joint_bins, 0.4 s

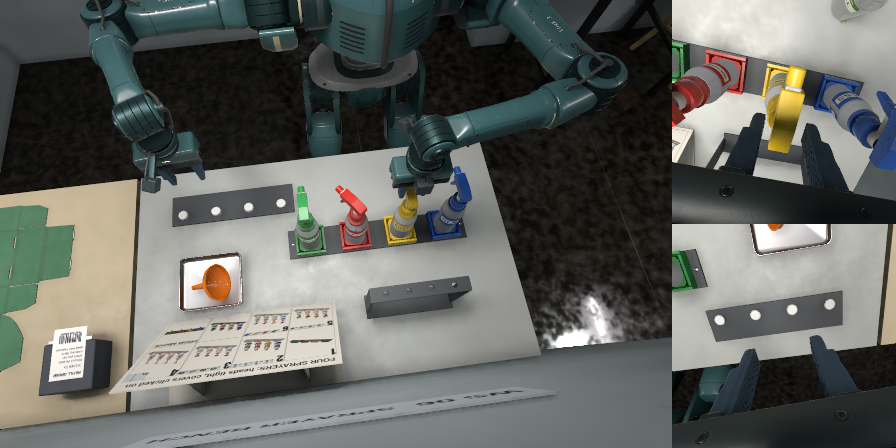R joints 127 94 -116 116 -87 101 18, 331 -443 277, 0 0 -100, 8 -100 0, 50. L joints 94 21 -91 102 -87 89 -100, 412 31 241, 0 0 -100, 1 100 0, 37. Torso joints 438. Base. Camera 749 -167 1021, -34 3 -94, 13 99 -1

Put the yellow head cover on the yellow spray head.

128 128 128 128 128 128 128 115 139 144 138 139 141 140 125 97 128 128 128 128
